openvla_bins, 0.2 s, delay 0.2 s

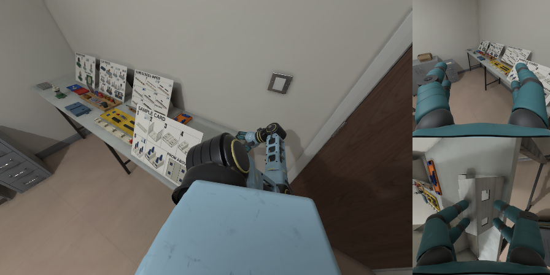R 181 34 781, -57 26 78, 61 77 19, 41, tips 19 -29 131, 19 29 131, -19 29 131, -19 -30 131. L -421 193 -22, -48 -56 68, 88 -28 38, 112, tips 19 66 131, 19 -66 131, -19 -66 131, -19 66 131. Base. Head -80 44. Camera 641, 0 -72 -70

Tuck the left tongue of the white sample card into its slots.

124 129 132 116 141 115 95 128 128 128 128 128 128 128 128 128 128 128 128 128 128 128 128 128 128 255 128 128 128 128 128 128 128 128 128 128 128 128 128 128 128 128 128
